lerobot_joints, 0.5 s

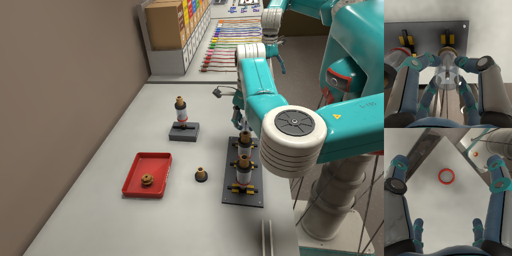R joints 67 78 -61 140 92 -87 -11, 307 -270 95, 0 0 -100, 4 100 0, 126, tips 0 -73 123, 72 0 123, 0 72 123, -72 0 123. L joints 80 41 -65 110 -92 96 36, 397 106 104, 0 0 -100, 66 -75 0, 32, tips 0 22 123, 22 0 123, 0 -24 123, -23 0 123. Torso joints 453. Base. Camera 425 689 564, 19 -76 -63, -98 -16 -10
{"right_j1.pos": 67.2, "right_j2.pos": 78.1, "right_j3.pos": -61.1, "right_j4.pos": 139.7, "right_j5.pos": 92.3, "right_j6.pos": -86.7, "right_j7.pos": -11.5, "right_grip.pos": 100, "right_thumb_x.pos": 0.0, "right_thumb_y.pos": -72.6, "right_thumb_z.pos": 123.2, "right_index_x.pos": 72.4, "right_index_y.pos": 0.0, "right_index_z.pos": 123.3, "right_middle_x.pos": 0.0, "right_middle_y.pos": 72.4, "right_middle_z.pos": 123.3, "right_ring_x.pos": -72.4, "right_ring_y.pos": 0.0, "right_ring_z.pos": 123.3, "left_j1.pos": 79.5, "left_j2.pos": 41.1, "left_j3.pos": -64.6, "left_j4.pos": 110.3, "left_j5.pos": -91.6, "left_j6.pos": 95.9, "left_j7.pos": 35.8, "left_grip.pos": 25, "left_thumb_x.pos": 0.0, "left_thumb_y.pos": 21.7, "left_thumb_z.pos": 122.9, "left_index_x.pos": 22.5, "left_index_y.pos": 0.0, "left_index_z.pos": 123.2, "left_middle_x.pos": 0.0, "left_middle_y.pos": -23.8, "left_middle_z.pos": 122.9, "left_ring_x.pos": -22.9, "left_ring_y.pos": 0.0, "left_ring_z.pos": 123.0, "t1.pos": 453.2, "forward.pos": 0.0, "left.pos": 0.0, "turn_left.pos": 0.0}

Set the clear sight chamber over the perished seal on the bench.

{"right_j1.pos": 67.2, "right_j2.pos": 78.1, "right_j3.pos": -61.1, "right_j4.pos": 139.7, "right_j5.pos": 92.3, "right_j6.pos": -86.7, "right_j7.pos": -11.5, "right_grip.pos": 100, "right_thumb_x.pos": 0.0, "right_thumb_y.pos": -72.5, "right_thumb_z.pos": 123.2, "right_index_x.pos": 72.3, "right_index_y.pos": 0.0, "right_index_z.pos": 123.3, "right_middle_x.pos": 0.0, "right_middle_y.pos": 72.3, "right_middle_z.pos": 123.3, "right_ring_x.pos": -72.3, "right_ring_y.pos": 0.0, "right_ring_z.pos": 123.3, "left_j1.pos": 82.2, "left_j2.pos": 42.0, "left_j3.pos": -62.4, "left_j4.pos": 110.1, "left_j5.pos": -88.0, "left_j6.pos": 98.1, "left_j7.pos": 35.8, "left_grip.pos": 14, "left_thumb_x.pos": 0.0, "left_thumb_y.pos": 13.6, "left_thumb_z.pos": 119.2, "left_index_x.pos": 10.2, "left_index_y.pos": 0.0, "left_index_z.pos": 118.3, "left_middle_x.pos": 0.0, "left_middle_y.pos": -11.9, "left_middle_z.pos": 118.2, "left_ring_x.pos": -11.0, "left_ring_y.pos": 0.0, "left_ring_z.pos": 118.2, "t1.pos": 453.2, "forward.pos": 0.3, "left.pos": 0.0, "turn_left.pos": 0.0}
